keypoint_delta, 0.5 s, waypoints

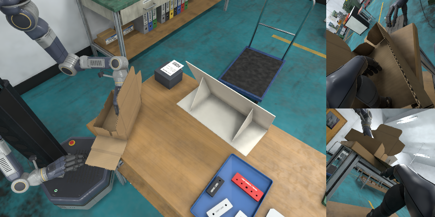R -400 939 407, 71 63 32, 57 -78 25, 96, tips 15 -12 123, 21 102 125, 4 106 125, -13 106 121, -27 102 104. L -201 841 644, 17 98 -4, 14 2 99, 71, tips 14 -3 124, 21 -89 125, 4 -89 125, -12 -90 121, -28 -92 108. Base. Camera 1708, 0 79 61, 100 0 0

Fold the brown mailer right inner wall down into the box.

R564520504525489490509478490t500500500i500503499m500499500r500500500l499503499 L501507501498502495499501504t502497501i501499501m500501500r500500500l500500500 B500500500
